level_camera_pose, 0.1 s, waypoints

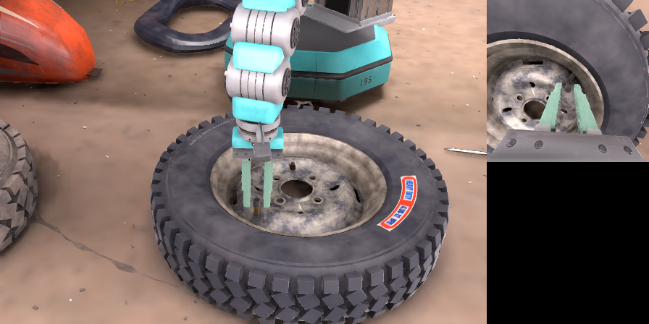R 27 592 743, 1 100 0, -100 1 4, 23. Camera 714, 0 57 82, 100 -1 0
R507648436501600500400501504023

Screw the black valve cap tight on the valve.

R507645435501600500400501503040
